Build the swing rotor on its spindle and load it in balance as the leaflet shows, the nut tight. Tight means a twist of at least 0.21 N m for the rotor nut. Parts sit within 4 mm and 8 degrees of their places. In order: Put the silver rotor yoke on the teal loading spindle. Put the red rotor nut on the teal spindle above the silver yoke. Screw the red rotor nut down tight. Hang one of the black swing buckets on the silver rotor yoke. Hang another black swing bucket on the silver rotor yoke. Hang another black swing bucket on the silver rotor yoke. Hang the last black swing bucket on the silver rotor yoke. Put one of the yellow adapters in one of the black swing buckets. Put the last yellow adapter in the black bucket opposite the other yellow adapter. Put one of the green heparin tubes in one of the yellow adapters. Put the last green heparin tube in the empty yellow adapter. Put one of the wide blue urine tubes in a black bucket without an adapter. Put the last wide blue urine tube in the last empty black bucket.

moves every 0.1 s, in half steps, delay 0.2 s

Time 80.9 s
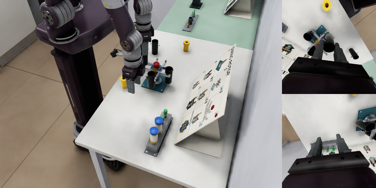C547 R487686435500600500541500591048e455570455 L498686494500600500478500598035e485565520

L499530501
L499536501
L497538503
L499536501
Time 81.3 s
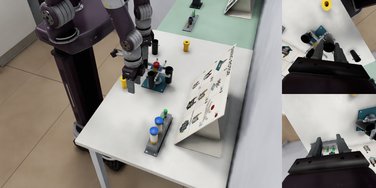C547 R487686435500600500541500591048e455570455 L497693494500600500478500598035e487570515

L499534501
L499528501
L499520501
L499514501
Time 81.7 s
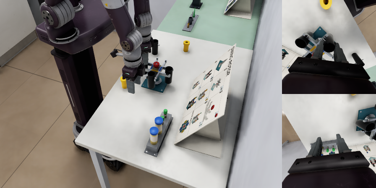C547 R487686435500600500541500591048e455570455 L497701494500600500478500598035e489576511

L499510501
L499508501
L500506503
hold
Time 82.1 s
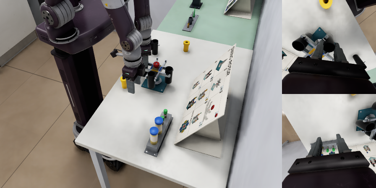C547 R487686435500600500541500591048e455570455 L497704494500600500478500598035e490579509

hold
L499498501
hold
hold
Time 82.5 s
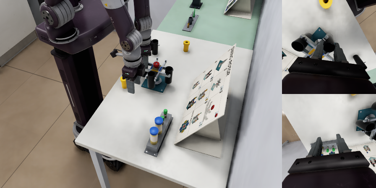C547 R487686435500600500541500591048e455570455 L497704494500600500478500598035e490579509

hold
L499498501500500500515
L500500503500500500513
hold
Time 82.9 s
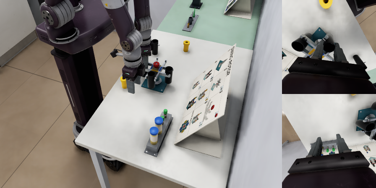C547 R487686435500600500541500591048e455570455 L497704494500600500478500598050e490579509

hold
L497498503
L496496502
L497490503
L497478503
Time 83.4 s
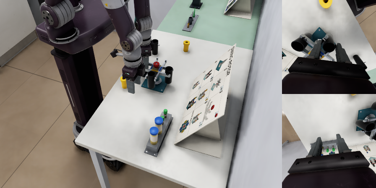C547 R487686435500600500541500591048e455570455 L497704494500600500478500598048e490579509

L502464513500498500510
L509452535500494500500
L517452561500490500500
L526472591500484500500
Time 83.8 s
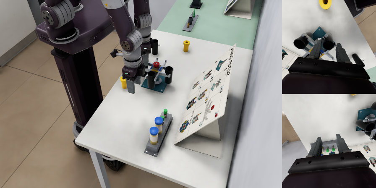C547 R487686435500600500541500591048e455570455 L498698496500600500477500597058e489572515

L534492612501480501500
L535508619503480500500
Re501500499 L534518620503480500500e546512571
L534520620501478499500
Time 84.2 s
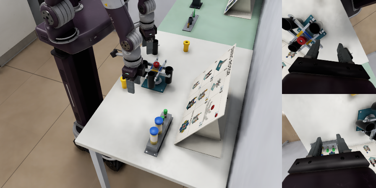C547 R487686435500600500541500591048e455570455 L504693516499600499465501594058e496568529

L531520615500480500500
L525522598501484501500
L522524574503486500500e520524564
L513522542e521524533
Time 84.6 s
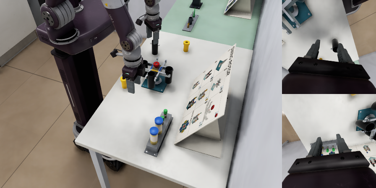C547 R487686435500600500541500591048e455570455 L511699541499600499452501588058e508572546

L505520518501496499500e523520510
L500512506501498499500e513514501
L500502500e501504499
Le497500497
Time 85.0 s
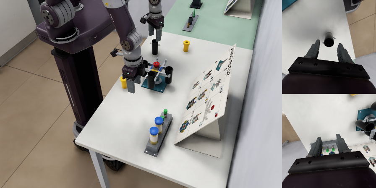C547 R487686435500600500541500591048e456569455 L513704550499600500447500585058e512577550

hold
hold
hold
L499508501
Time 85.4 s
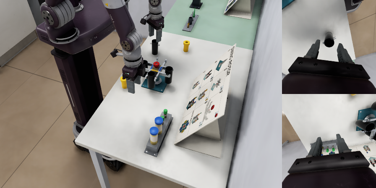C547 R487686436500600500541500591048e456569455 L513704550500600500447500585058e512577550

L497518503
L499522501
L499522501
L499520501500498497500
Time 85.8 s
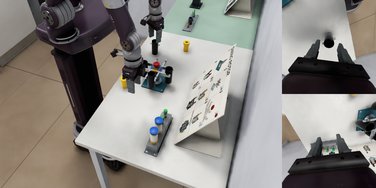C547 R487686435500600500541500591048e456569455 L513706550499600500447500585058e514580550

L496518502
L497510500500500500500
L499504501500500500471
L499502501
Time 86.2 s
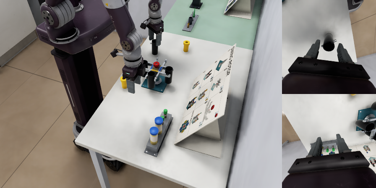C547 R487686435500600500541500591048e456569455 L513711550500600500446500584058e516584549

hold
hold
L497496500
L499478499
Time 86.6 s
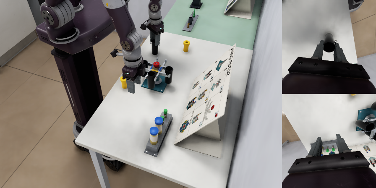C547 R487686435500600500541500591048e456569455 L514712550500600500446500584035e517585549

L501456493
Re499500501 L506428470e462430482
Re497502503 L509406443500502500500e443414467
L510410415e427426461
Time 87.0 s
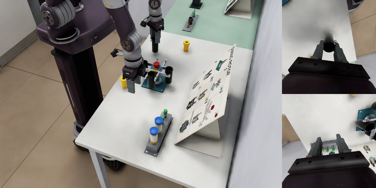C547 R487686436500600500541500591048e455569455 L514702547501600500446500584035e511575548

L512424395499502501500
L514436380500504500500
L510446376499504501500
L507466382
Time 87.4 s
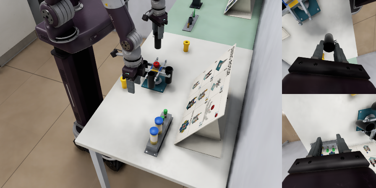C547 R487686435500600500541500591048e455570455 L518684522501600501448499586035e497562538

L505490399496502502500
L504510433
L501520469
L501514490
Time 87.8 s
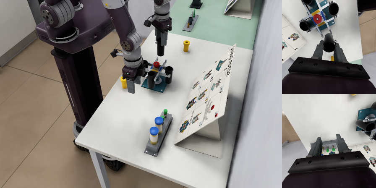C547 R487686435500600500541500591048e455570455 L519683504500600500449500586035e495564529

hold
L499498501500500500500
hold
hold
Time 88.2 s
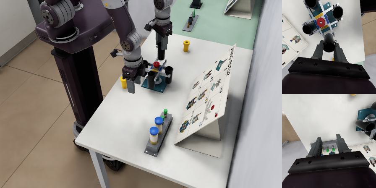C547 R487686435500600500541500591048e455570455 L519684503500600500449500586035e496565527

L500500500
L499502499
L497508500
L497514500
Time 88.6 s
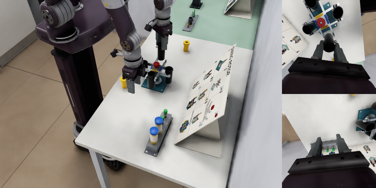C547 R487686435500600500541500591048e455570455 L519684503500600500449500586035e497565527

L497520500
L499526501500502500500
L499532501
L499538501
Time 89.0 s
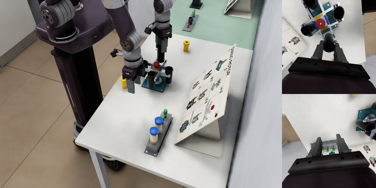C547 R487686435500600500541500591048e455570455 L519690503500600500450500587035e499569524

L499540501
L499536501
L499530501
L497524503
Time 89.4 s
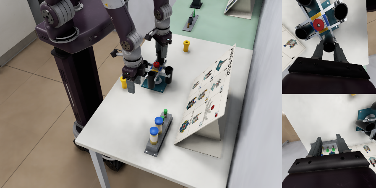C547 R487686435500600500541500591048e455570455 L519698503500600500450500587035e502575520

L499516501
L499512501
L499508501
L499506501
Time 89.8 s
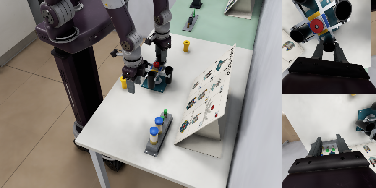C547 R487686435500600500541500591048e455570455 L519703503500600500450500587035e504579519

L499504501
hold
hold
L499498501500500500514
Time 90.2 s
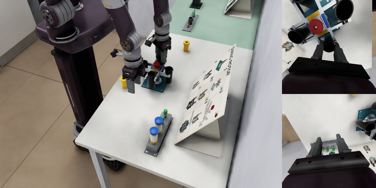C547 R487686435500600500541500591048e455570455 L519704503500600500450500587035e504580518

L499498501500500500513
hold
hold
hold
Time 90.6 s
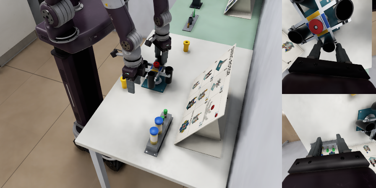C547 R487686435500600500541500591048e455570455 L519704503500600500450500587048e504580518

L499496501
L499492501
L499478501
L503464506499500499510
L520456526500502500500
L539456552500506500500
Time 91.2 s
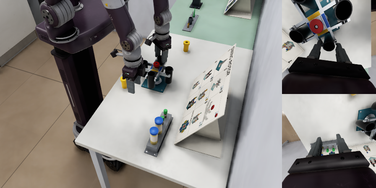C547 R487686435500600500541500591048e455570455 L519701503500600500450500587048e503576520

L560480579500508500500
L577506600500510500500
L584522606503512500500
L586532608503512500500
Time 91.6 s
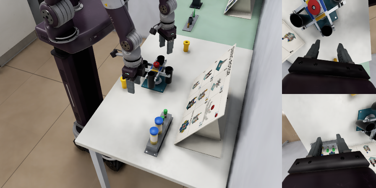C547 R486686435500600500541500591048e455570455 L530695516500600499454501589058e510573533

L583534608501512499500
L577532605503512497500
L567534593503510497500
L556538578503508497500
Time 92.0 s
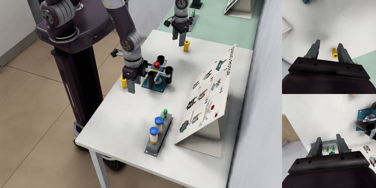C547 R487686435500600500541500591048e455570455 L548701539499600498462501593058e523581548

L537534552
L517526526503502497500
L505514510
hold
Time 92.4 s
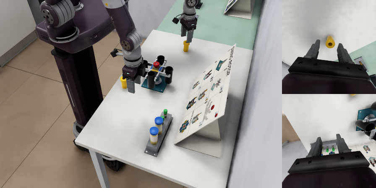C547 R487686436500600500541500591048e455570455 L559709553500600499467501594058e530589556

hold
hold
hold
hold
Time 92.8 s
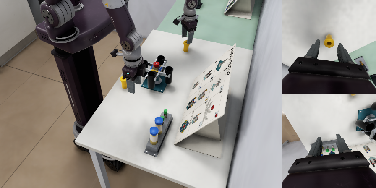C547 R487686436500600500541500591048e455570455 L559710554501600500467500594058e530589556

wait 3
L497504500
L499512501
L500518500
L500518500
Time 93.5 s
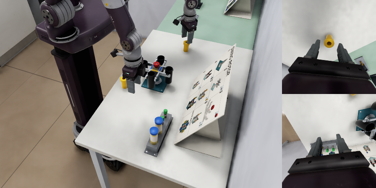C547 R487686436500600500541500591048e455570455 L559711554500600500467500594058e530591556

L499518501
L499514501
L497508500
L497502500500500500471
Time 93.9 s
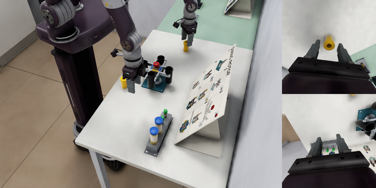C547 R487686436500600500541500591048e455570455 L560716554500600500467500594058e532594556

hold
hold
hold
L497496500
